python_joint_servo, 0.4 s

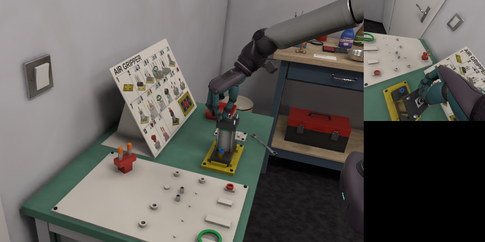R joints -2 13 -19 107 47 45 -80, 512 -19 152, -1 0 -100, 82 57 -1, 0, tips 16 39 124, 24 53 125, 6 55 125, -10 43 56, -22 42 51. Torso joints 634. Base. Camera 344 881 588, 27 -85 -46, -94 -33 6
arm.servo_j([-0.032, 0.233, -0.330, 1.869, 0.829, 0.793, -1.405])
arm.gripper.move(0.000)
arm.move_thumb(0.016, 0.039, 0.124)
arm.move_index(0.024, 0.053, 0.125)
arm.move_middle(0.006, 0.055, 0.125)
arm.move_ring(-0.010, 0.043, 0.056)
arm.move_little(-0.022, 0.042, 0.051)
torso.move(0.634)
base.move(0.000, 0.000, 0.000)

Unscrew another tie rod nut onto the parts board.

arm.servo_j([0.124, 0.493, -0.219, 1.508, 0.730, 1.421, -2.065])
arm.move_thumb(0.015, 0.049, 0.121)
arm.move_index(0.023, 0.049, 0.123)
arm.move_middle(0.006, 0.050, 0.123)
arm.move_little(-0.021, 0.041, 0.051)
